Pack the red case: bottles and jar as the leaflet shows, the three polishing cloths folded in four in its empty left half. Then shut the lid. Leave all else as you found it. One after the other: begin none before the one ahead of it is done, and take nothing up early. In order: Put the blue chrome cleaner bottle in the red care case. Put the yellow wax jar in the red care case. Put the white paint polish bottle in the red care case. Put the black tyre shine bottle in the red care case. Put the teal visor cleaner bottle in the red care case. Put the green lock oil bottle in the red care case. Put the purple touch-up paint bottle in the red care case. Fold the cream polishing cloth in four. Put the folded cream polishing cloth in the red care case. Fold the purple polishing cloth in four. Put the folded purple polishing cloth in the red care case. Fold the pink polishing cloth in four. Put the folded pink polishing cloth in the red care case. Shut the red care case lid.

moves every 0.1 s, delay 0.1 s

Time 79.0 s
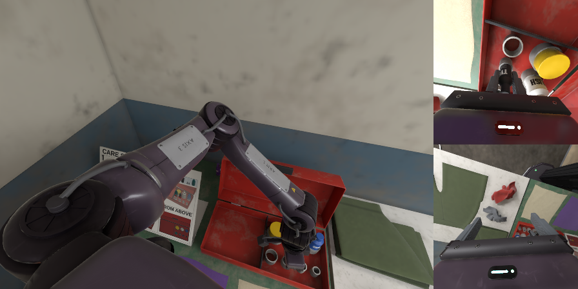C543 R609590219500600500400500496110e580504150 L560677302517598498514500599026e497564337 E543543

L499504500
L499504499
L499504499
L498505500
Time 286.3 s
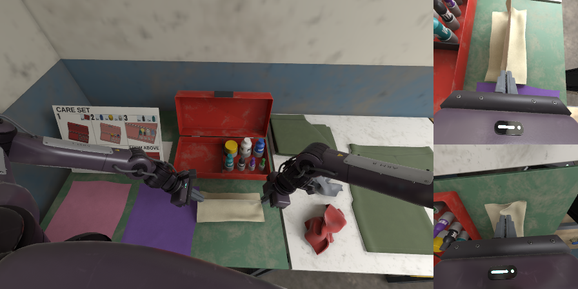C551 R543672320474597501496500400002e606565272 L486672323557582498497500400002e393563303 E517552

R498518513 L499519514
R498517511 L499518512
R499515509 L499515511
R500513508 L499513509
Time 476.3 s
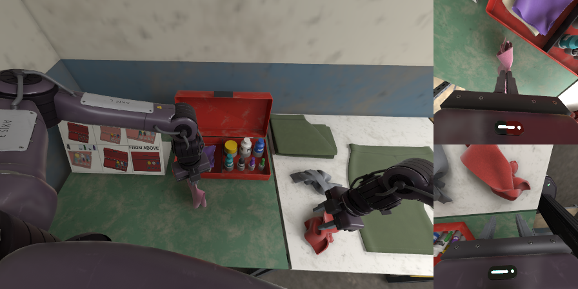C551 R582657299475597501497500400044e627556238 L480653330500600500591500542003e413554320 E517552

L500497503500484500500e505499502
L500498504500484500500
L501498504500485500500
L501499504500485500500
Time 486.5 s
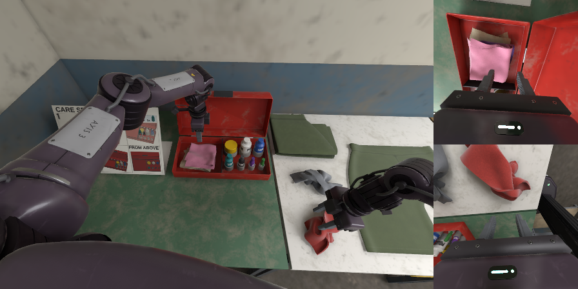C551 R582657299475597501497500400044e627555238 L481659389500600499503501600050e452560327 E517552

L499498497501501500505
L499495497501503501500
L500490498502506501500
L502485498503510502500
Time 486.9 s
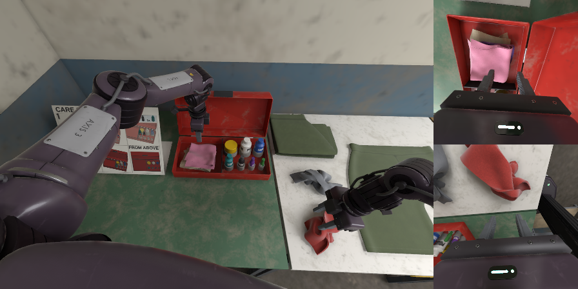C551 R582657299475597501497500400044e627555237 L481658389499600500505500600050e450559327 E517552

L501481498504513503508
L501479498504514504500
L502479498504514504503
L502480498504514504500
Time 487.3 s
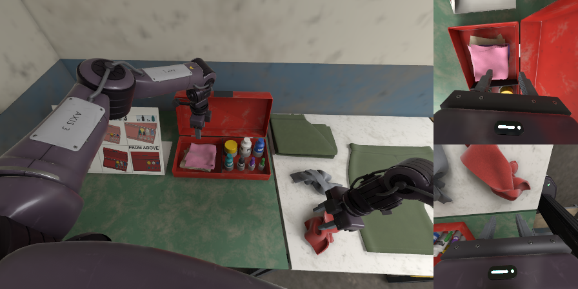C551 R582657299475597501497500400044e627555238 L482650389496600506523495597058e446553327 E517552

L502480498505514504503
L503479499505514504500
L503480500504514504503
L504481501504514504500
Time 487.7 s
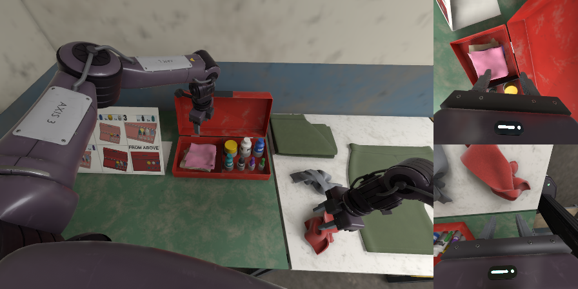C551 R582657299475597501497500400044e627555238 L484642389492599515544490589064e443545327 E517552

L505482502504514504504
L507482503504514504500
L509483504504514504504
L509484505504514504500
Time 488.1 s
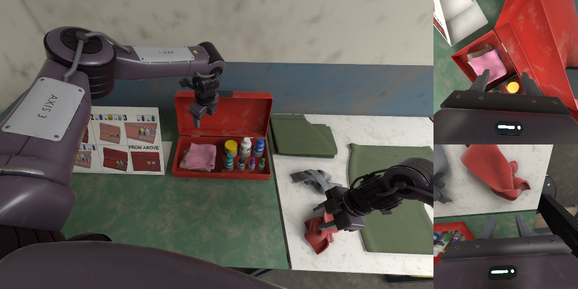C551 R582657299475597501497500400044e627556238 L487634391490597523563489577071e443540327 E517552

L509485505504514503504
L509485505504514503500
L509484505505514504504
L509484505505514504500
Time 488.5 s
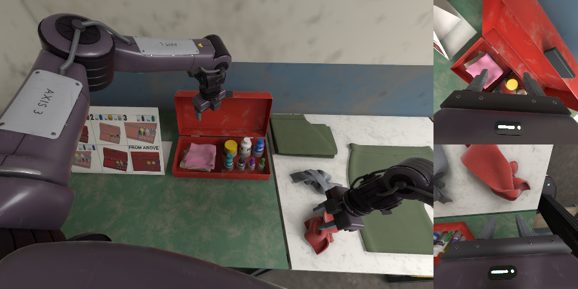C551 R582657299475597501497500400044e627555238 L491627393490595531579489561079e444535326 E517552

L509484505504514504504
L509484505504514504500
L509485506504514504504
L510486508504514503500e508491498
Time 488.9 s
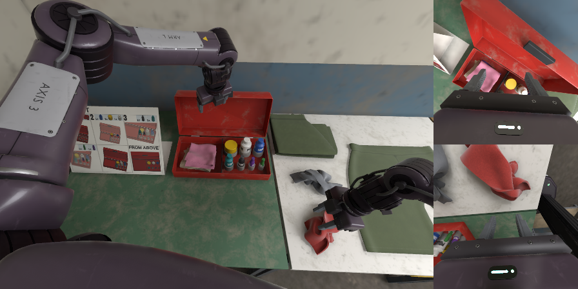C551 R581657299475597501497500400044e627555238 L496620396492592539591491541087e446531325 E517552

L510488510505514503504
L511490513505514504500
L511493515504514504503
L511494517504514504500
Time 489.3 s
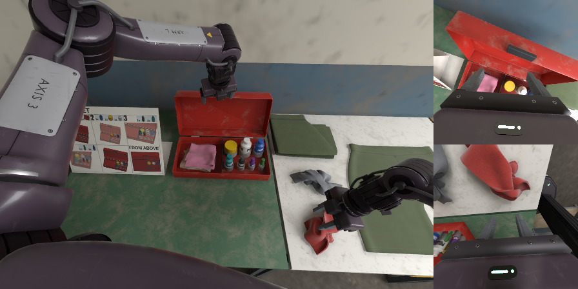C551 R582657299475597501497500400044e627556238 L501616401496588546598494520095e449528325 E517552

L511495517504514503500
L509496514504512502500
L505497509503508502500
L502498504502504501500
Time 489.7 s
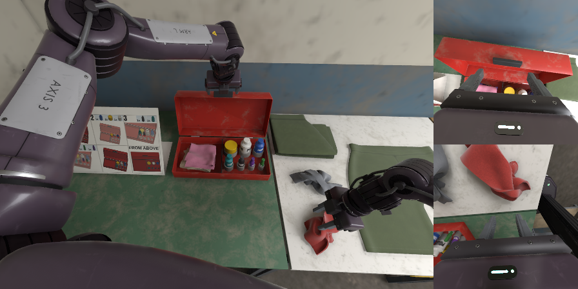C551 R581657299475597501497500400044e627556238 L506614408501586552600499499098e452529324 E517552

L500498500501501500505
L498499499
hold
hold
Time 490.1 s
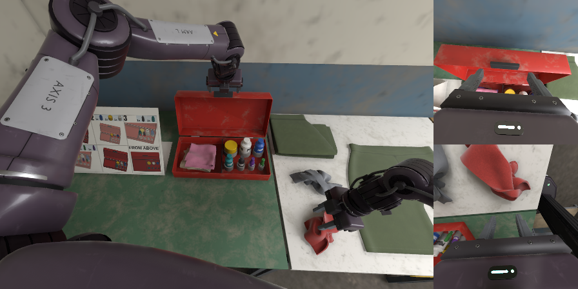C551 R581657299475597501497500400044e627556238 L507613410502585553600500496098e453529325 E517552

L498499499500500500497
hold
hold
hold
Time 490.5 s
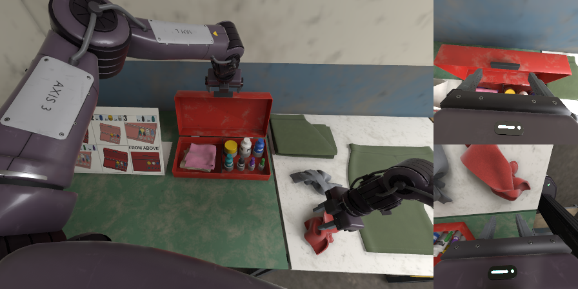C551 R582657299475597501497500400044e627556238 L507613410502585553600500496100e453529324 E517552

hold
L499500499
L499500500
hold
hold
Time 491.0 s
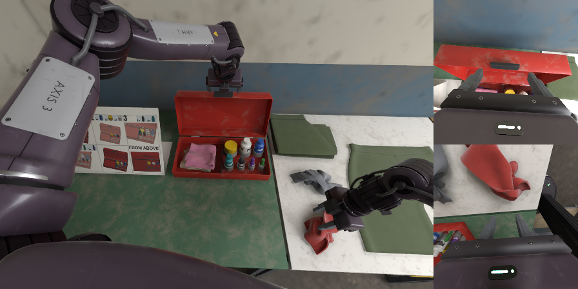C551 R581657299475597501497500400044e627556238 L507613410502585553600500496100e454529325 E517552

hold
L498501501e503509502
L498504503500500499503e503514504
L498508505
L497510508500500500496
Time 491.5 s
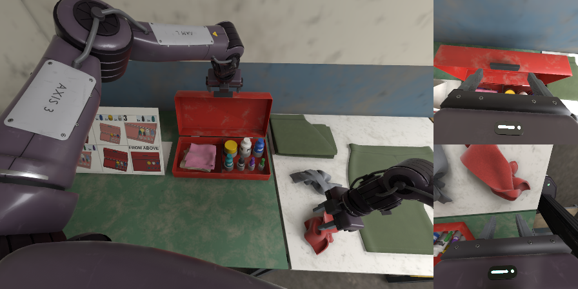C551 R581657299475597501497500400044e627556238 L507614411502585553600500496100e453531325 E517552

L498511508
L499511507500500500489
L499511507
L498511506e511520502
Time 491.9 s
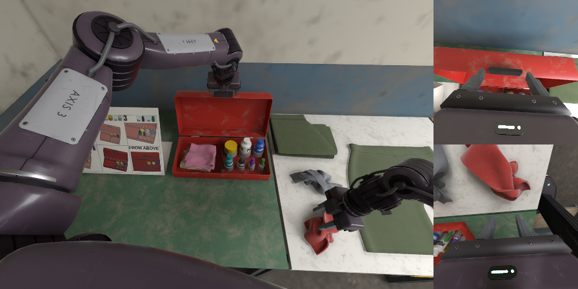C551 R582657299475597501497500400044e627556238 L507619415502585553600500496092e457536326 E517552

L498509505
L497506503
L498502501
L499500499500500500503
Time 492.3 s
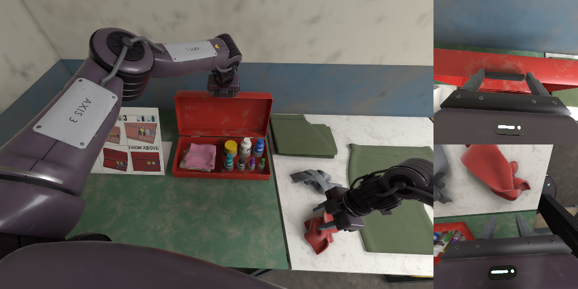C551 R581657299475597501497500400044e627556237 L507624418502585553600500496092e459541326 E517552

hold
hold
hold
L498499498500500499496
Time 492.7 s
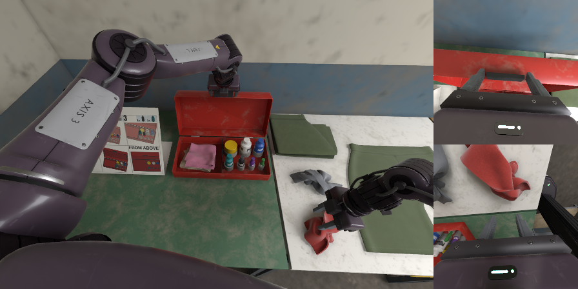C551 R581657299475597501497500400044e627556238 L507624418502585552600500496094e459541326 E517552

hold
hold
L498499499500500500505
hold
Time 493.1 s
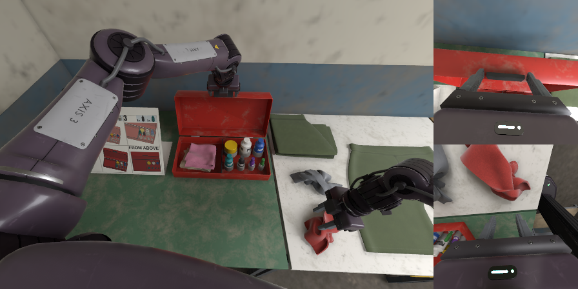C551 R582657299475597501497500400044e627556238 L507624418503585552600499496095e459541326 E517552

hold
L498499498501500500490
hold
hold
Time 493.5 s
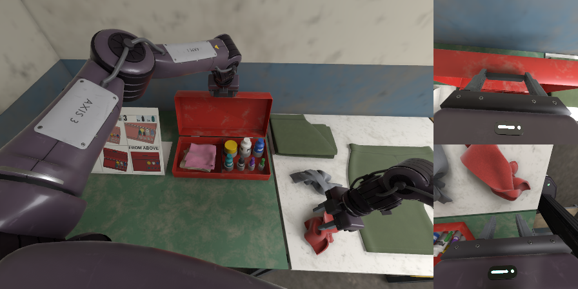C551 R581657299475597501497500400044e627556238 L507624418502585553600500496080e458541326 E517552

hold
L499500498500500500488
hold
hold
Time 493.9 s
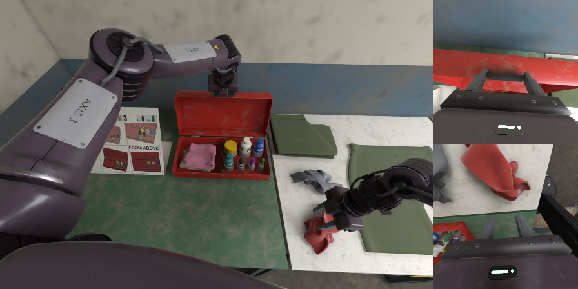C551 R581657299475597501497500400044e627556238 L507624418502585553600500496080e458541326 E517552

hold
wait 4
L498499495
L498498492
L498497487501500500500
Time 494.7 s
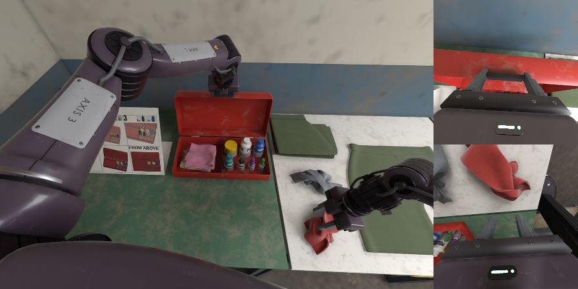C551 R581657299475597501497500400044e627556237 L507624417502584554600500496080e458541326 E517552

L498496482e488502502
L498496479501499500500
L498496478501500499500
L498497476501500499500
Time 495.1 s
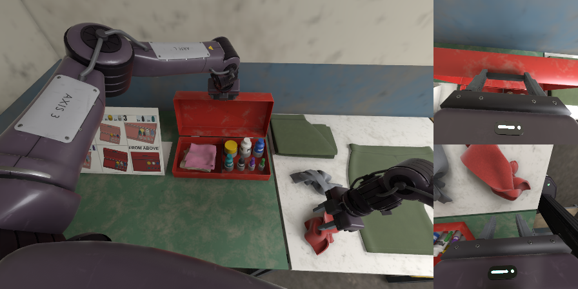C552 R582657298475597501497500400044e627556237 L506622411502582557600500496080e451539326 E517552

L498498476501500499500
L498499476501500500500
L498499477501500500500
L498500477501500499500
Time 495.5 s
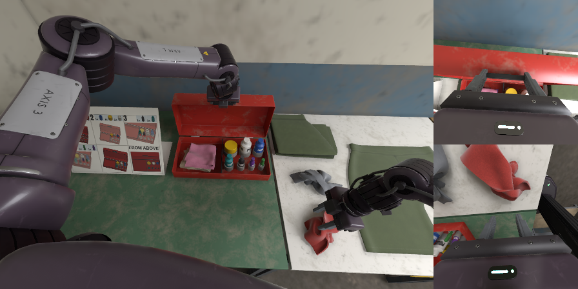C551 R582657298475597501497500400044e627556237 L506622402502580561600500496080e444537326 E517552

L498501477502500499500
L498502477502500500500
L498502478501500500500
L498502482500500500500
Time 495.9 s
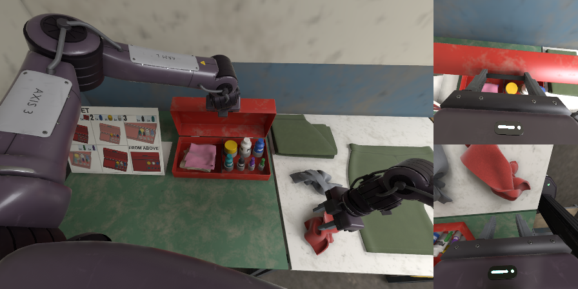C552 R581657298475597501497500400044e627556237 L506623392502577564600500496080e440536326 E517552

L498502485500500500500
hold
L499499495
hold
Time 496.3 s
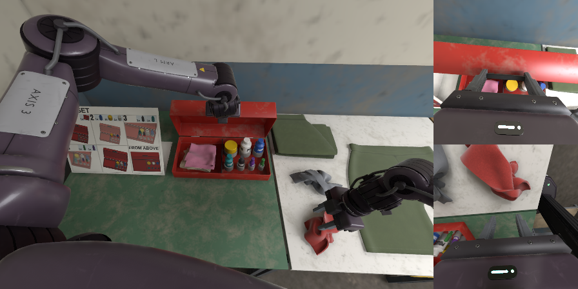C551 R581657298475597501497500400044e627556237 L505624388502576565600500496080e439536326 E517552

hold
L499500492500500500500e503498500
L498502487501500499500
L498504482501500500500
L498506478501500500500
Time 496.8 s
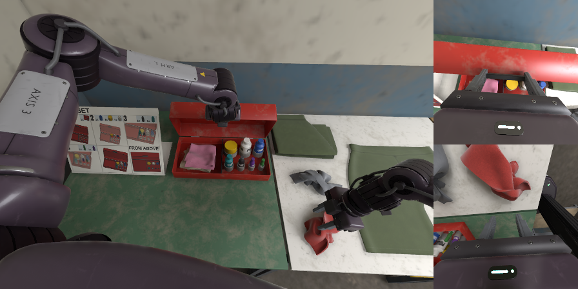C552 R581657298475597501497500400044e627556237 L505625385503574567600500496080e438536326 E517552

L498508476502500499500
L498510475502500499500
L498511475502500499500
L498512475502500500500
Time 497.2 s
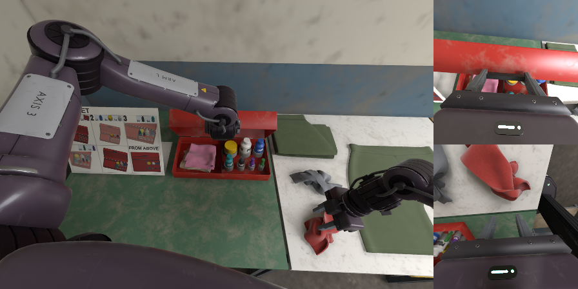C552 R581657298475597501497500400044e627556237 L505630375503571570600500496080e439538326 E517552

L498513476503500500500
L499514477503500499500e512509502
L499516478503500499500
L499517479503500500500
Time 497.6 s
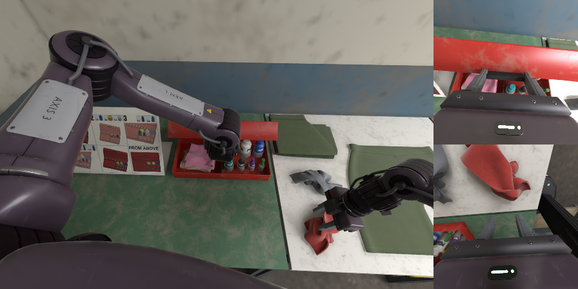C552 R581657298475597501497500400044e627556237 L505635367503567574600500496080e443542327 E517552

L499517481502500500500
L499516483502500500500
L499513486
L499510488501500499500
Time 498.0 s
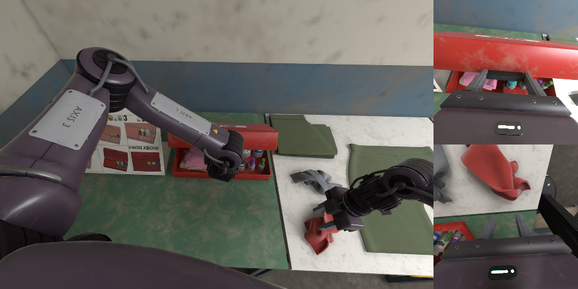C551 R582657299475597501497500400044e627556238 L504643360503563577600500496080e448549327 E517552

L499505492
hold
hold
hold
L499503494
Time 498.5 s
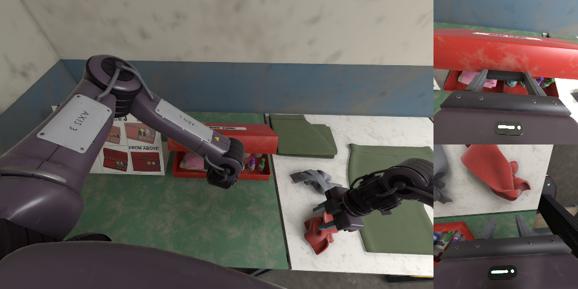C551 R581657299475597501497500400044e627556237 L504646358503562578600500496080e449552327 E517552

L499508491501500500500
L499513489
L499516488501500500500
L499517489502500499500
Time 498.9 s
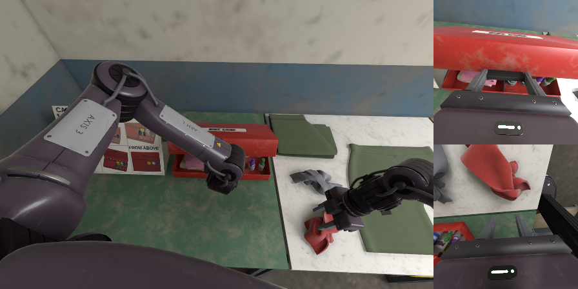C551 R582657299475597501497500400044e627556238 L504649356503561579600500496080e451556327 E517552

L499519488502500499500
L499519490502500499500
L499520490502500499500e502519496
L499519492e501516495
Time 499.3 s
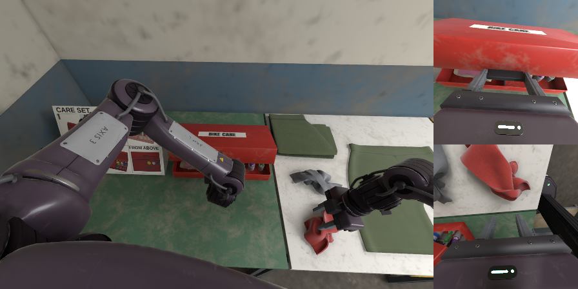C551 R582657299475597501497500400044e627556238 L504658352503557582600500496080e455565326 E517552

L499518493501500499500e506511496
L499515494502500499500e509508496
L499515495
L499513495500500500500
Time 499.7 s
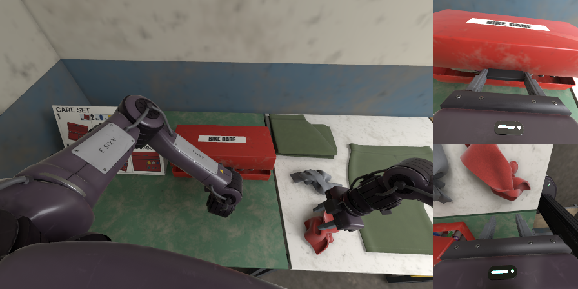C551 R582657299475597501497500400044e627556238 L504666350503553585600500496080e456572324 E517552

L499510496
L499508497500500499500
L499505497
L499503497
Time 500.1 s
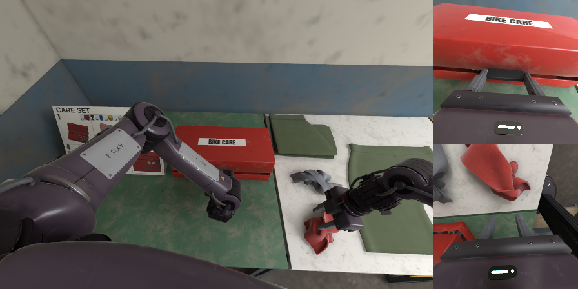C551 R582657299475597501497500400044e627556238 L504671349503551586600500496080e459575322 E517552

hold
hold
hold
L499499498
L499501498
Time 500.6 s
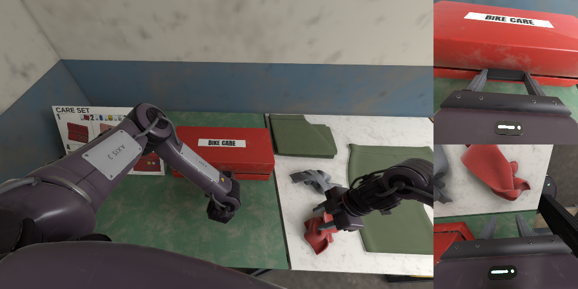C551 R581657299475597501497500400044e627556238 L504672349503551586600500496080e459575322 E517552

L499502498
L499502498
L499503499499500500500
L499503499
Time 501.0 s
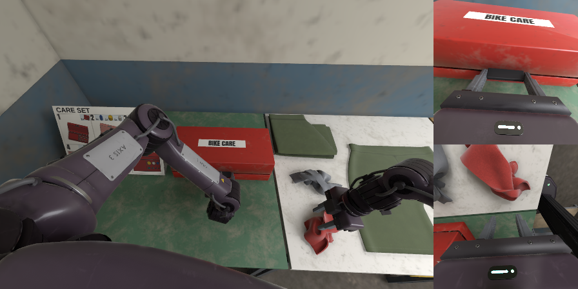C551 R581657299475597501497500400044e627556238 L504673349503551586600500496080e460576322 E517552

L499502499
L499502499
L499502499
hold
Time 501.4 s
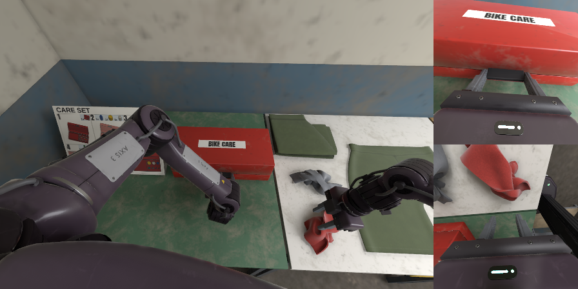C551 R582657299475597501497500400044e627556238 L504674349503551586600500496080e461576321 E517552

L499501499
L499501499
L499501499
L499502499
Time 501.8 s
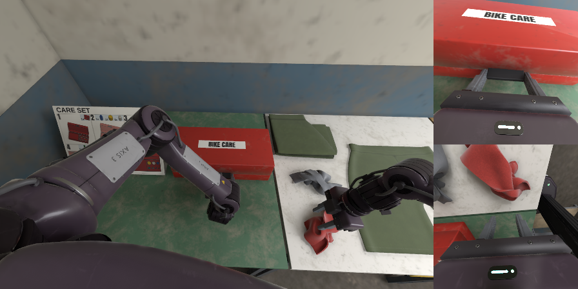C551 R582657299475597501497500400044e627556238 L504675350503551586600500496080e462576321 E517552

L499503499
hold
L499500500500500500500
hold
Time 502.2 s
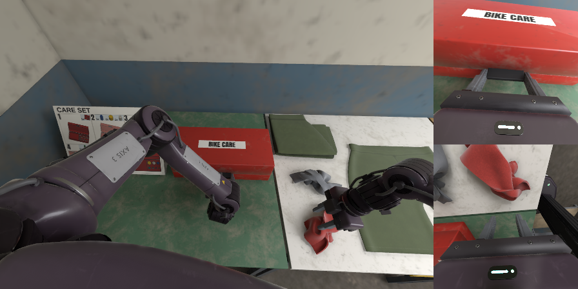C551 R582657299475597501497500400044e627556239 L504675350503551586600500496080e462576322 E517552

hold
hold
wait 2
L499499499
hold
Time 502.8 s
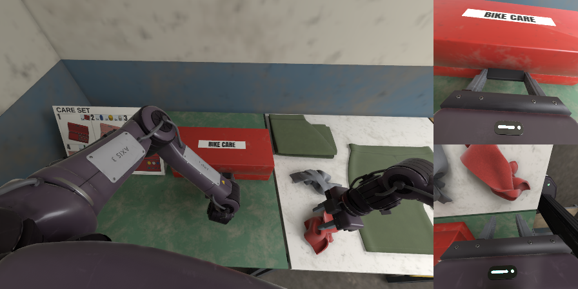C551 R582657299475597501497500400044e627556239 L504675350503551586600500496080e462576321 E517552

hold
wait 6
L499499499500500500518
hold
hold
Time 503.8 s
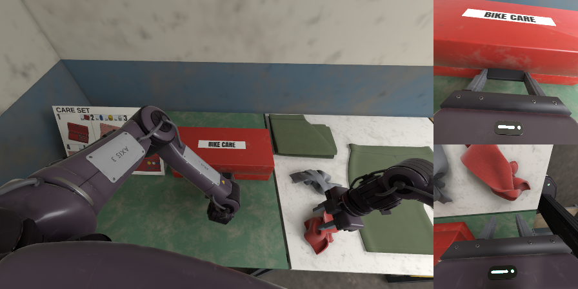C551 R582657299475597501497500400044e627556238 L504675349503551586600500496080e461576321 E517552

hold
hold
hold
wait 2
L499498493
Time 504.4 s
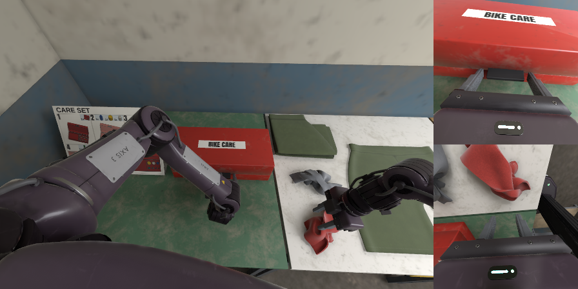C551 R581657299475597501497500400044e627556238 L504675349503551586600500496098e461576321 E517552

L498496485499500499505
L497493477
L496490473
L492488472497500500500
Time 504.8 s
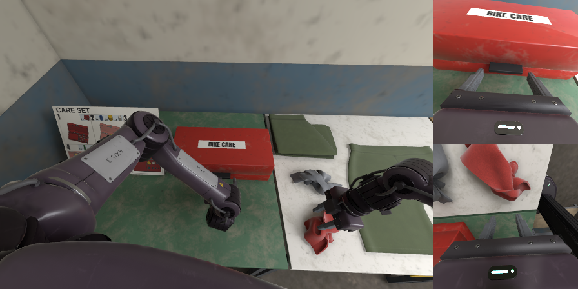C551 R581657299475597501497500400044e627556238 L503673342504552585600499496103e457580321 E517552

L489486474494500500497e462513494
L487484475492500500500e455510493
L485483476491500501500e453511489
L485483476491500500500e455511484
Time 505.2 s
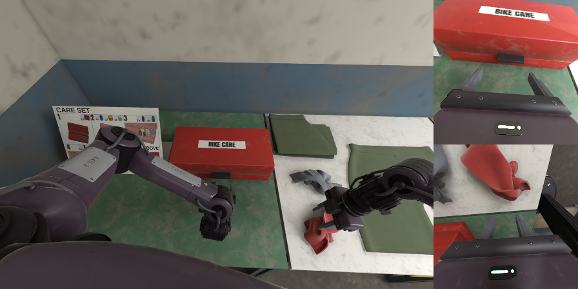C551 R581657299475597501497500400044e627556238 L499666331503561579600499496100e440587317 E517552

L486484477491500500500e459511480
L488486482493500500500e467511480
L491489487495500500500e477508483
L496494493
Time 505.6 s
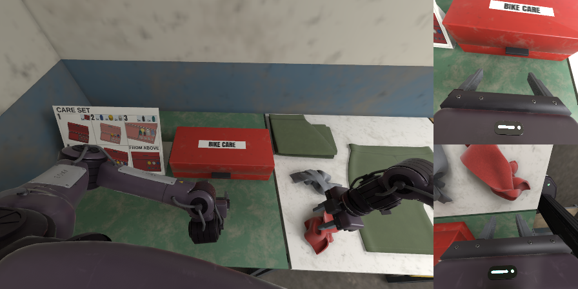C551 R582657299475597501497500400044e627556239 L494660323503570571600499497100e421593308 E517552

hold
L500500500500500500500
hold
hold
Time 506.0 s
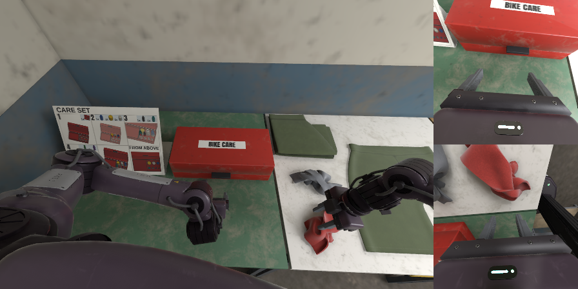C551 R582657299475597501497500400044e627556238 L493659322503571570600500496100e418594306 E517552

hold
hold
L499499499
L499499499
